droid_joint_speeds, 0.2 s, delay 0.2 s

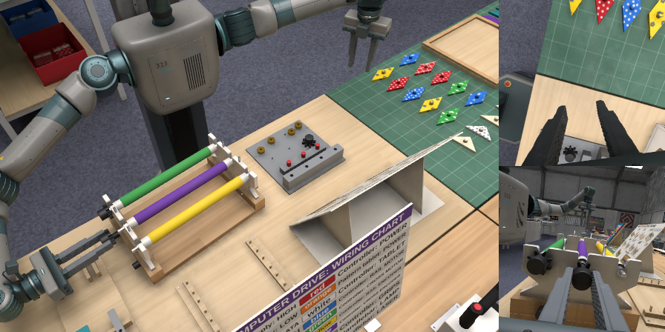R joints 51 67 -54 69 -14 101 -95, 530 -411 974, -15 99 0, 99 15 0, 28. L joints 116 83 -84 117 109 -116 -21, 397 498 1060, 0 0 -100, 87 50 0, 45. Torso joints 605. Base. Camera 1224 -318 1902, -58 28 -76, 49 87 -6

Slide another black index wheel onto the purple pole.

[-0.02, 0.01, 0.01, 0.08, 0.01, -0.06, 0.01, 1.00, 0.00, 0.00, 0.00, 0.00, 0.00, 0.00, 0.00, 0.65, 0.000, 0.000, 0.000, 0.00]
